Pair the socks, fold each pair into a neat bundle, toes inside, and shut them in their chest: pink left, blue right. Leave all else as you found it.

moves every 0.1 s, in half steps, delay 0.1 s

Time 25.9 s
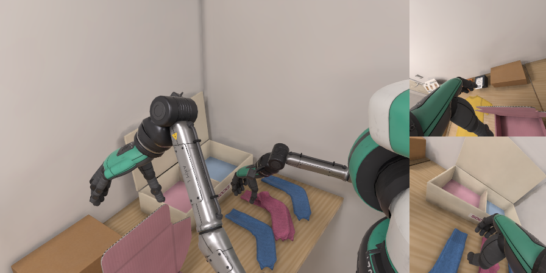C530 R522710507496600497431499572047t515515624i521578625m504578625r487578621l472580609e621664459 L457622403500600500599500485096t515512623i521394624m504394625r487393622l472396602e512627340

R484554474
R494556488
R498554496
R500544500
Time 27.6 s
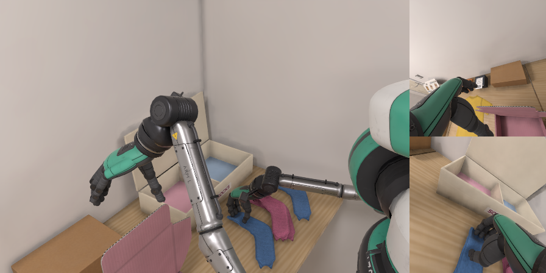C530 R519725502496600496432500573032t515522625i521568625m504569625r487569621l472571609e617669455 L457622402500600500599500485096t515512623i521394624m504394625r487393622l472396602e512627340

Rt500506500i500495500m500496500r500495500l500495500
Rt500506500i500494500m500495500r500495500l500495500
Rt500506500i500494500r500495500l500495500
Rt500506500i500494500m500496501r500495500l500495500
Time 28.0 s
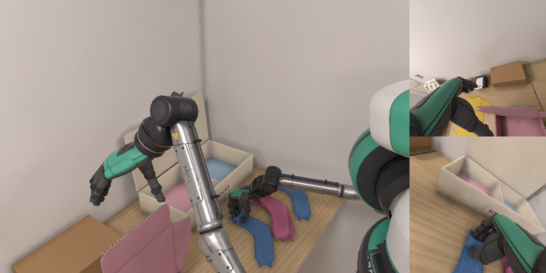C530 R519725502496600496432500573021t515527625i521562626m504563625r487563622l472564609e617669455 L457622402500600500599500485096t515512623i521394624m504394625r487393622l472396602e512627340

Rt500507500i500494500m500496501r500495500l500495500
Rt500507499i500494499m500495500r500495500l500495500
Rt500507500i500494500m500495500r500495500l500495500
Rt500506500i500494500m500495500r500495500l500495500
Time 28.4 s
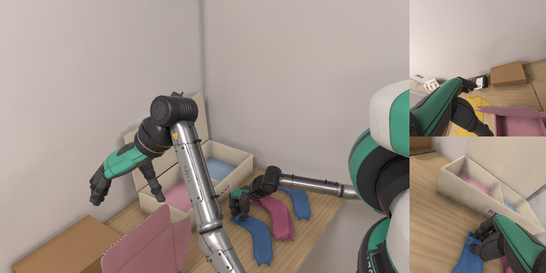C530 R519725502496600496432500573008t515534625i521555626m504558625r487556622l472558609e617669455 L457622402500600500599500485096t515512623i521394624m504394625r487393622l472396602e512627340

Rt500506500i500494499m500495500r500495500l500494500
Rt500508499i500494498m500495500r500495500l500494500
Rt500504499m500495500r500495500
R502500500i499497499m500495500
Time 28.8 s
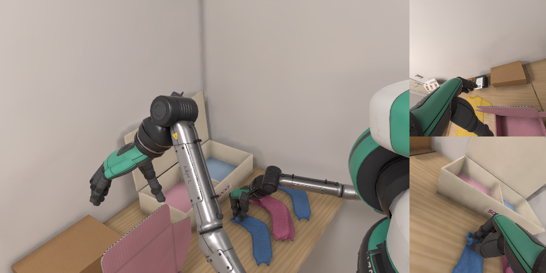C530 R519725502496600496432500573000t515536626i522552626m504552626r487550622l472551610e617669455 L457622402500600500599500485096t515512623i521394624m504394625r487393622l472396602e512627340

R506476496t501512497i499494498m500498499
R510448492t502519494i499490497m500498498
R512426486498502498500t502524491i499487495m500496497
R516416482494504494500e514476520
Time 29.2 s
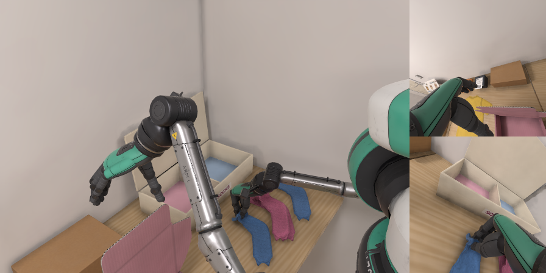C530 R520720501496600496432500573000t515537626i522551626m504551626r487547622l472549609e619668455 L457622403500600500599500485096t515512623i521394624m504394625r487393622l472396602e511627340

R520408474488504488500t502523491e506474528
R523402468482506484500e493476532
R525400464480508482500i496488495
R527400464478508480500
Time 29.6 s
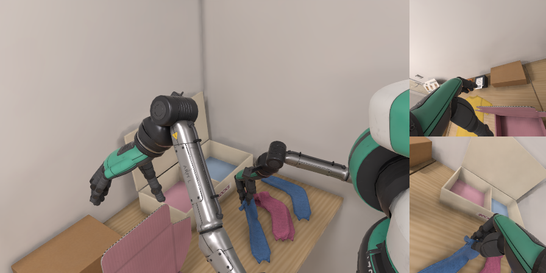C530 R524701495502599489435510575000t515538625i524550626m503550626r487547622l472549609e620664459 L457622403500600500599500485096t515512623i521394624m504394625r487393622l472396602e512627340

R529400462478506480500
R535404465480506480500e475472538
R556418477480508480500e503458534
R576436493482508482500e534448525
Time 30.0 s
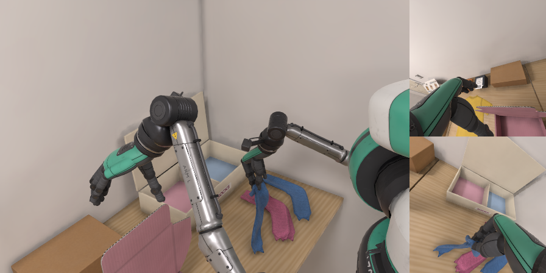C530 R531680487514596474442529576000t513538625i521551626m503550625r487547622l472549609e616660466 L457622403500600500599500485096t515512623i521394624m504394625r487393622l472396602e512626340

R592464511486504486500e562452503
R602484528488502490500e576458483
R605496534490502492500e580464469
R603500534494502494500e569480459
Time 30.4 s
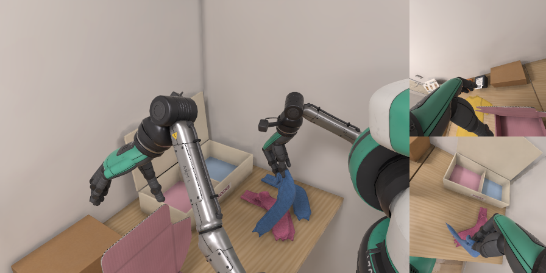C530 R550672489522591464449542575000t513538625i521551626m503550625r487547622l472549609e628650467 L457622403500600500599500485096t515512623i521394624m504394625r487393622l472396602e512626340

R601504534494502494500e553496455
R597504534494502492500
R582504527494502494500
R560502519496502496500
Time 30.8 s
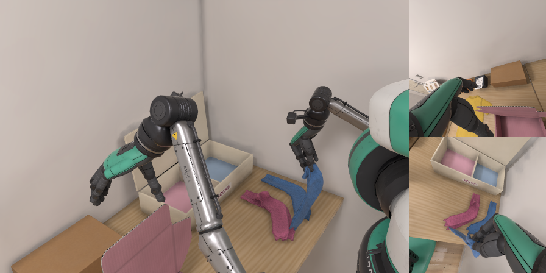C530 R572672496525588459452548573000t513538625i521551626m503550625r487547622l472549609e640648458 L457622403500600500599500485096t515512623i521394624m504394625r487393622l472396602e512626340

R532500511
hold
R500500500
hold
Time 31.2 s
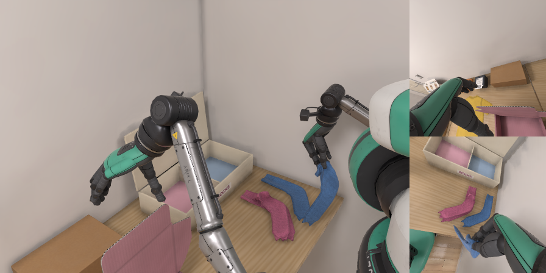C530 R580672498526587458453550573000t513538625i521551626m503550625r487547622l472549609e642648454 L457622403500600500599500485096t515512623i521394624m504394625r487393622l472396602e512626340

hold
hold
hold
hold
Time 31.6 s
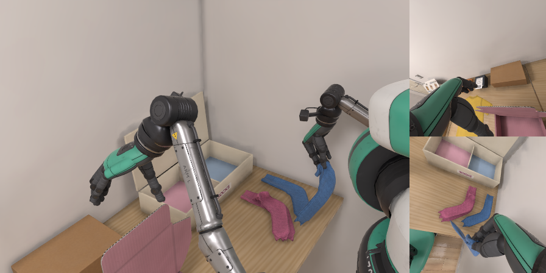C530 R580672498526587458453550573000t513538625i521551626m503550625r487547622l472549609e642648454 L457622403500600500599500485096t515512623i521394624m504394625r487393622l472396602e512626340

hold
hold
hold
hold
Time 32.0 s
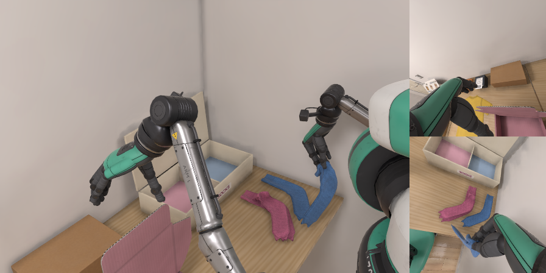C530 R580672498526587458453550573000t513538625i521551626m503550625r487547622l472549609e642648454 L457622403500600500599500485096t515512623i521394624m504394625r487393622l472396602e512626340

R514502512
R524506526
R521518532
R513530534500498500500
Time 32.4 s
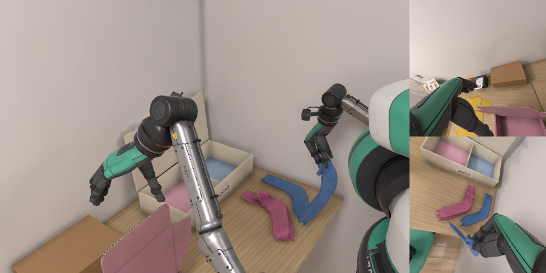C530 R582673501526587458453550573000t513538625i521551626m503550625r487547622l472549609e643648454 L457622403500600500599500485096t515512623i521394624m504394625r487393622l472396602e512626340

R497544540
R483552546
R477556550508498500500
R475556552518494500500
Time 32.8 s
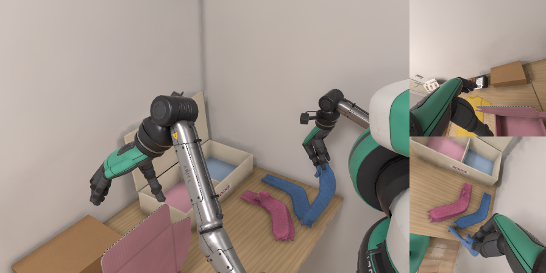C530 R582682509527586457453550572000t513538625i521551626m503550625r487547622l472549609e640648457 L457622403500600500599500485096t515512623i521394624m504394625r487393622l472396602e512626340

R475554552526490502500e494502504
R477550550532486505500
R479550548534486505500
R475550548536486505500
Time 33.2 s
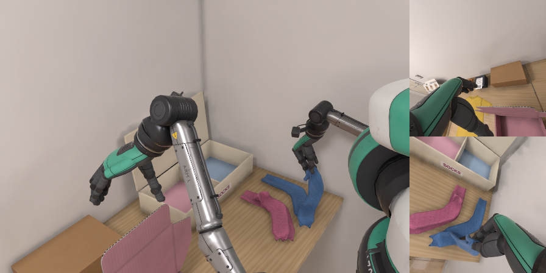C530 R577694521528592473447538576000t513538625i521551626m503550625r487547622l472549609e638649458 L457622403500600500599500485096t515512623i521394624m504394625r487393622l472396602e512626340

R471550548536486505500
R467548545534486505500
R465544543534486505500
R465542541534486505500
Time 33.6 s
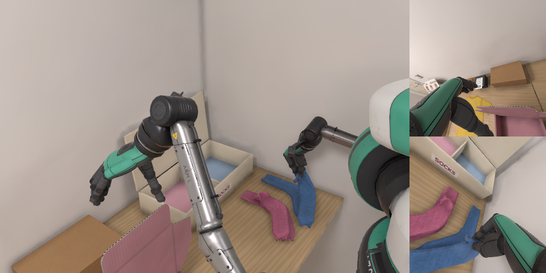C530 R572705532527596499439518577000t513538625i521551626m503550626r487547622l472549609e636652458 L457622403500600500599500485096t515512623i521394624m504394625r487393622l472396602e512626340

R467542539532488505500
R467542539530488504500m501495497
R469540536522490502500
R474540530514494502500e474514512
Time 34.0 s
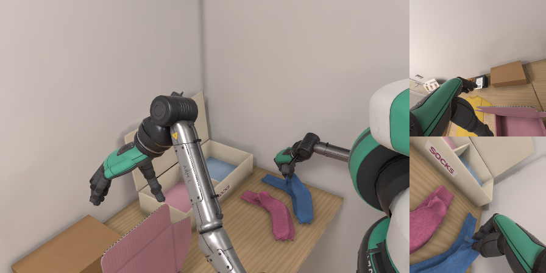C530 R565714542524594523431500573000t513538625i521551626m503550626r487547622l472549609e632656458 L457622403500600500599500485096t515512623i521394624m504394625r487393622l472396602e512626340

R480538524
R486532520
R490518512
R498506504502500500500
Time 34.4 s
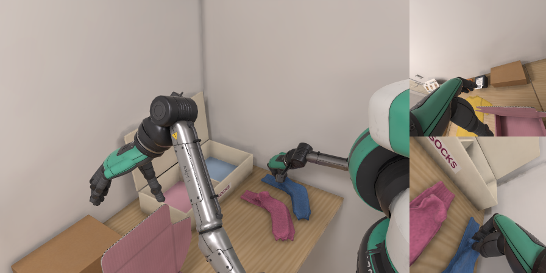C530 R560722548523593529430495571000t513538625i521551626m503551626r487547622l472549609e626659461 L457622403500600500599500485096t515512623i521394624m504394625r487393622l472396602e512627340

hold
hold
hold
R492500504
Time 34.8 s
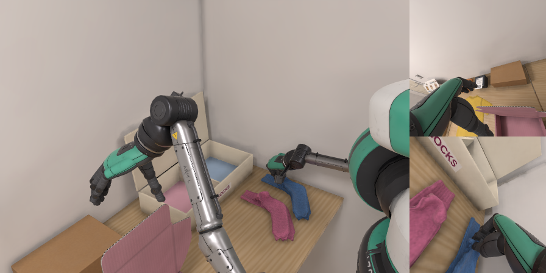C530 R560722549523593530430495571000t513538625i521551626m503551626r487547622l472549609e625659461 L457622403500600500599500485096t515512623i521394624m504394625r487393622l472396602e512626340

R486500510t503514495i500496498m501502499r499507501l498506501
R482500512t502495499i500512501m500515500r499517501l498516502
R482496512t502480499i500523501m500521500r499524501l500527500
R488472508t502476499i499525499m500523500r500523499
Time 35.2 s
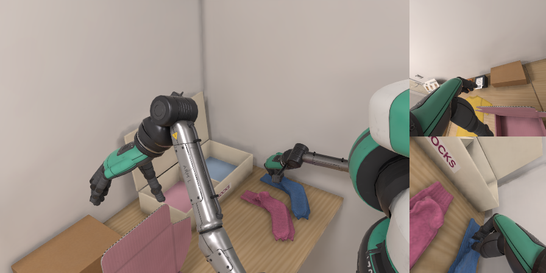C530 R557723550523593530430495571001t513538625i521553626m504555625r487554623l470555611e623659462 L457622403500600500599500485096t515512623i521394624m504394625r487393622l472396602e512627340

R494444500500502502500i500518498r501514499
R500426478498508506500t500493500i500508499r501508499l501507499
R503424454494516510500
R501448428490528516500
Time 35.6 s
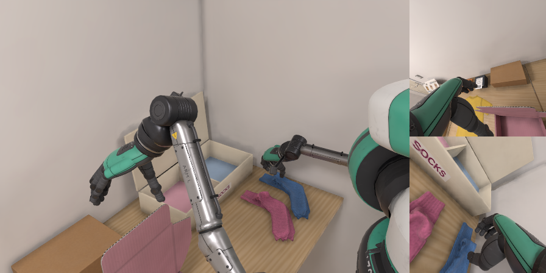C530 R556713550522593529431494572047t515515624i521578625m504578625r487576622l472577610e625658463 L457622403500600500599500485096t515512623i521394624m504394625r487393622l472396602e512626340

R497476406486538522500e519536444
R496492396486544524500e513542434
R494496394486544526500e505544430
R494498394484544526500e499544426
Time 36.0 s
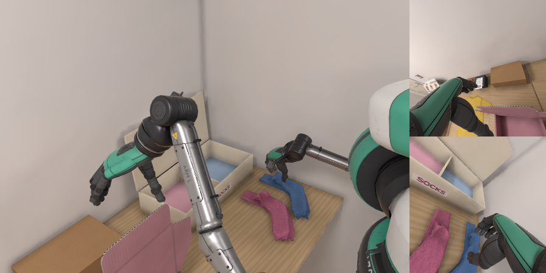C530 R555706531513598516453492588048t515516624i521578625m504578625r487578622l472580609e629664451 L457622403500600500599500485096t515512623i521394624m504394625r487393622l472396602e512626340

R496500394484544526500e495542424
R494506398486542524500
R494516404486538522500e501522434
R495534428488528516500e513504458
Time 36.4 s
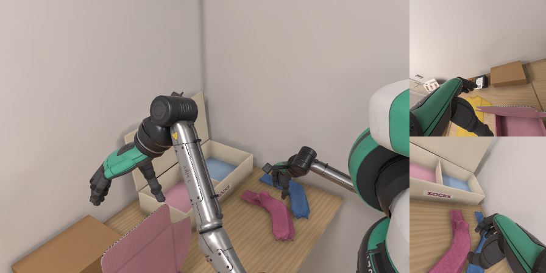C530 R554706509497600505484495599047t515516624i521578625m504578625r487578622l472580609e629673435 L457622403500600500599500485096t515512623i521394624m504394625r487393622l472396602e512627340

R499554458492518510500e520490484
R500564482e518488502
R500562494e508494504
R500556500e498502496
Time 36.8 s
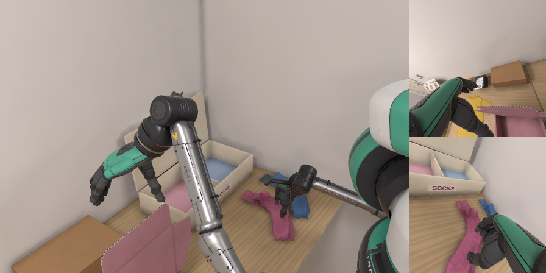C530 R553716498489599500499500600047t515516624i521578625m504578625r487578622l472580609e632672430 L457622402500600500599500485096t515512623i521394624m504394625r487393622l472396602e512626340

R500548500e494504494
R500528500
R500510498
hold
